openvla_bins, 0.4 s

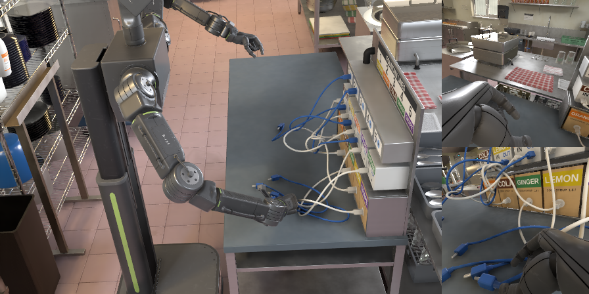R 201 184 1748, -21 15 97, 94 -26 24, 15, tips 12 20 105, 13 59 106, 5 36 62, -8 33 55, -18 32 50. L 147 -372 2066, 50 86 -9, -78 40 -48, 15, tips 13 -20 104, 13 -59 105, 5 -36 63, -8 -34 55, -18 -33 50. Base. Camera 1178, -9 -83 -55

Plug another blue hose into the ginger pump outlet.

124 124 140 127 130 132 47 128 128 128 128 128 128 128 128 128 128 128 128 128 128 128 128 128 128 128 128 128 45 128 128 128 128 128 128 128 128 128 128 128 128 128 128 128 128 128 128
